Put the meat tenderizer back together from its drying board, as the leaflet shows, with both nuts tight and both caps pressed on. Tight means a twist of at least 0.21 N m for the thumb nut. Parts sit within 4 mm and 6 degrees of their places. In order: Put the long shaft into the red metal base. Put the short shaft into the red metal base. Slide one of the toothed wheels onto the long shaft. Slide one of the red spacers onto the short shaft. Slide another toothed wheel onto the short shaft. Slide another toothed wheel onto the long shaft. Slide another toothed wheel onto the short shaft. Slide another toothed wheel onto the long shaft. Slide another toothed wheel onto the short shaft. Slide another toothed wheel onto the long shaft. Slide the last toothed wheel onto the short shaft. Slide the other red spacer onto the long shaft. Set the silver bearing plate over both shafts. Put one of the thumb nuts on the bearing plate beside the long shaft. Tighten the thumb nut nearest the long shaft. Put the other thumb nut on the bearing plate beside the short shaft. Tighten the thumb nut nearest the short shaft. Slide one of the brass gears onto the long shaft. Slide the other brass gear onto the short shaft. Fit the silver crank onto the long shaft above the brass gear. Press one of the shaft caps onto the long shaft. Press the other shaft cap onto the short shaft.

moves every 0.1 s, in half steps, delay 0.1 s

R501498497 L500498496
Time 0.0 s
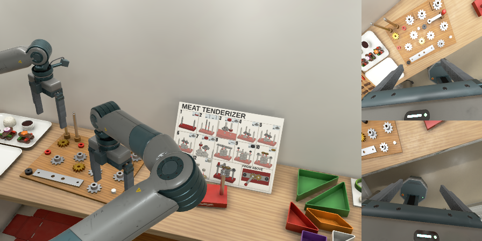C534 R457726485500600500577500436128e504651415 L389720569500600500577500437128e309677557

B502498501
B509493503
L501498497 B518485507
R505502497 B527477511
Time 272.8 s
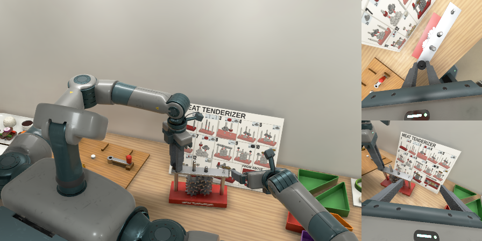C534 R570737523486555583599500516128e601695385 L504757549501600500544500410028e421689569

L496504501500554500500
hold
hold
L496504501500504500500
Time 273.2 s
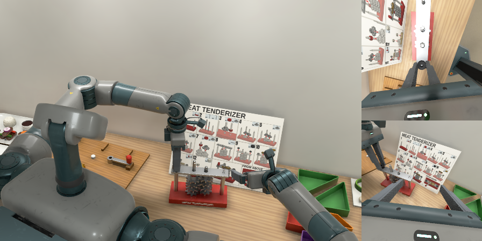C534 R570737523486555583599500516128e601695385 L504757550500600500506500400028e422690569

hold
hold
L496504501500500500515
L496504501500500500510
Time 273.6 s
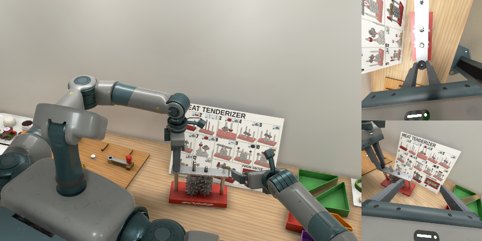C534 R570737523486555583599500516128e601695385 L504757550500600500505500400028e422690569

L498504501
hold
hold
hold
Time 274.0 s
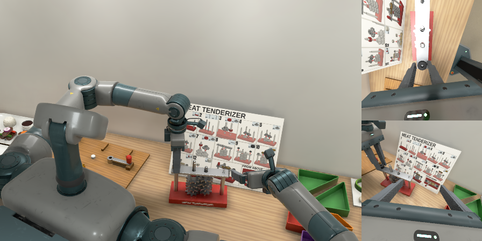C534 R570737523486555583599500516128e601695385 L504758550500600499505499400038e422691569

hold
hold
L496496501500486500500
L496494501500464500500
L496494501500426500500
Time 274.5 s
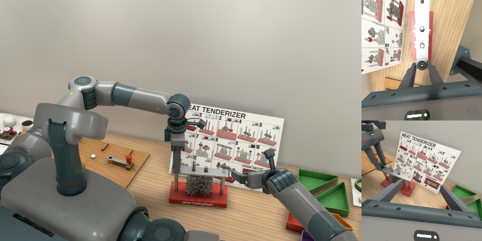C534 R570737523486555583599500516128e601695385 L504758550500600500506500400038e422691569

L496496499500392500500
L496498499500368500500
L496498499500356500500
L498498499500350500500e503490497
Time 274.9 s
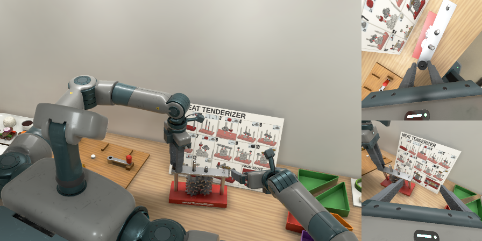C534 R570737523486555583599500516128e601695385 L504758550500600500551500414038e422690569

Re501500504 L498498499500350500500
L498498499500348500500
L498496499500350500500
L498500499500348500500
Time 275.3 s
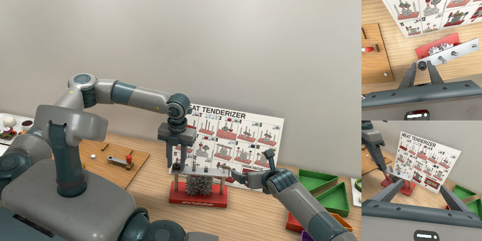C534 R570737523486555583599500516128e601695385 L504758549500600500598500478038e422688569

L498500499500350500500
L498500499500350500500
L498500499500350500500
L495500497500348500500
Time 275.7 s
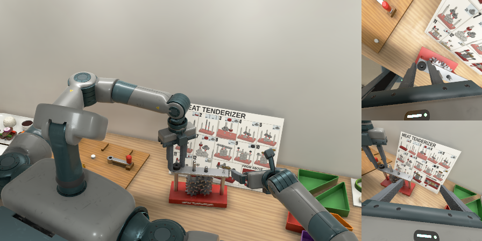C534 R570737523486555583599500516128e601695385 L504758549500600500583500556038e422687569

L496500499502348499500
L496498499502348499500
L498498499502350499500e501486498
L498496499499350498500
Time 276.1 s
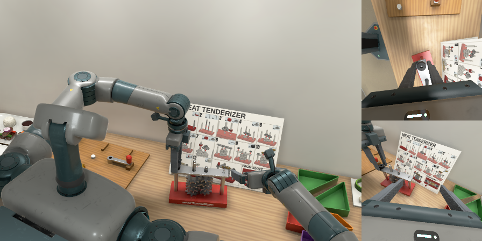C534 R570737523486555583599500516128e601695385 L505758549499600500516500599038e422686569

L498496499499350498500
L498498499500348500500
L498498499500348500500
L498498499500348500500
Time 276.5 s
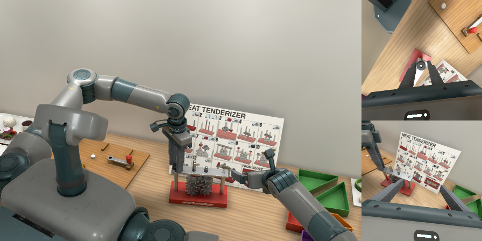C534 R570737523486555583599500516128e601695385 L505758549500600500439500579038e421683569

L498498499500350500500e503482497
L496498499500350500500
L498498499500350500500
L498498499500350500500
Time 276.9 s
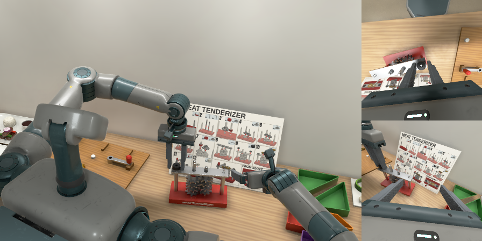C534 R570737523486555583599500516128e601695385 L505758550500600500400500510038e422681568

L498498501500354500500
L498496501500378500500
L498496499500410500500
L496496499500446500500
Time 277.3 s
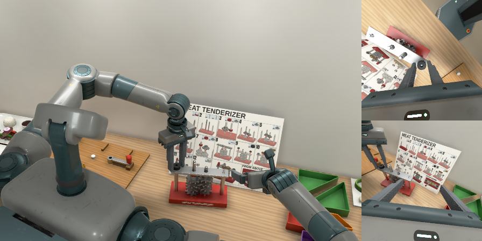C534 R570737523486555583599500516128e601695385 L505758550500600500422500437038e422678568

hold
L496498499
hold
hold
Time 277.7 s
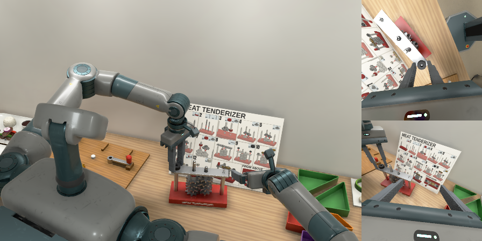C534 R570737523486555583599500516128e601695385 L505757550500600500439500421038e422677568

hold
L498498499500500500497
hold
L498498499500500500497
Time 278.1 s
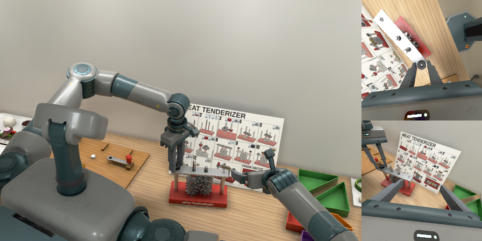C534 R570737523486555583599500516128e601695385 L504757550500600500439500420035e422677568

hold
L496498499500500500497
hold
L496498499500500500497
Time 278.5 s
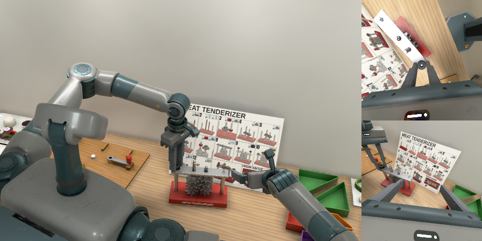C534 R570737523486555583599500516128e601695385 L505757550500600500439500420029e422677568

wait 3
L498500499500516500500
L498500499500536500500
L496500499500574500500e502508499
L496500499500608500500
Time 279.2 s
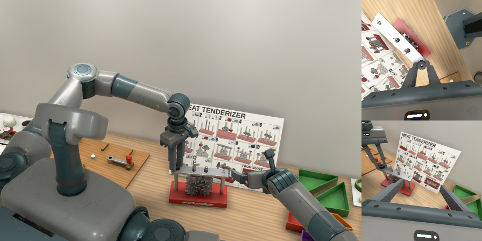C534 R570737523486555583599500516128e601695385 L505757550500600500432500427029e422678568

L496500499500634500500
L496500499500646500500
L495500497500650500500
L495500497500652500500
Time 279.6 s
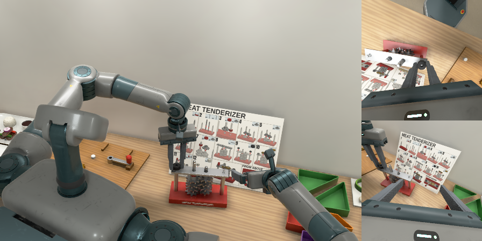C534 R570737523486555583599500516128e601695385 L505758550500600500401500487029e422680568

L495500497500652500500
L495500497500652500500e501516502
L493500498500652500500
L493500498500652500500
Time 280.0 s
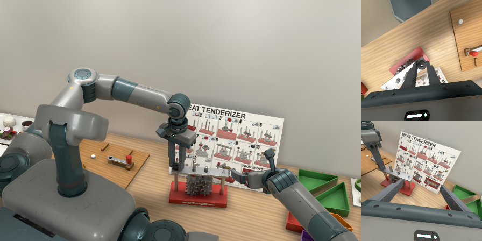C534 R570737523486555583599500516128e601695385 L506758549500600500423500564029e422682568

L491500498500652500500
L491500498498652501500
L491500498500652500500
L493500498501652502500e506512500
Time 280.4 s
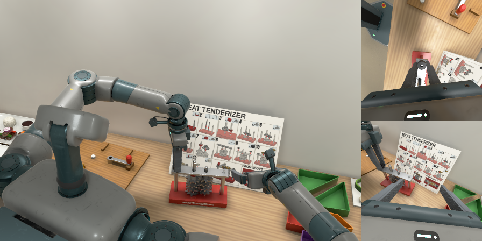C534 R570737523486555583599500516128e601695385 L505758549500600500494500600029e421685569

L494500500501652502500
L496500499501652502500
L496500499501650502497
L498502499500650500497
